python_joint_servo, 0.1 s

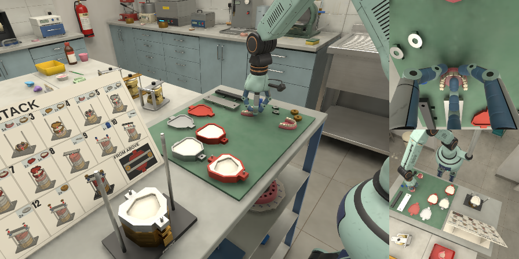R joints 19 27 105 4 42 -82, 447 -160 31, 0 0 -100, 50 87 0, 22, tips 0 -22 145, 15 9 145, -15 9 145. Torso joints 280. Base. Camera 49 588 476, 59 -61 -53, -74 -67 -5
arm.servo_j([0.335, 0.465, 1.825, 0.064, 0.728, -1.428])
arm.gripper.move(0.022)
arm.move_thumb(0.000, -0.022, 0.145)
arm.move_index(0.015, 0.009, 0.145)
arm.move_middle(-0.015, 0.009, 0.145)
torso.move(0.280)
base.move(0.000, 0.000, 0.000)

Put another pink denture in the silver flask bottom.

arm.servo_j([0.337, 0.467, 1.826, 0.065, 0.725, -1.432])
arm.gripper.move(0.030)
arm.move_thumb(0.000, -0.023, 0.146)
arm.move_index(0.020, 0.012, 0.146)
arm.move_middle(-0.020, 0.011, 0.146)
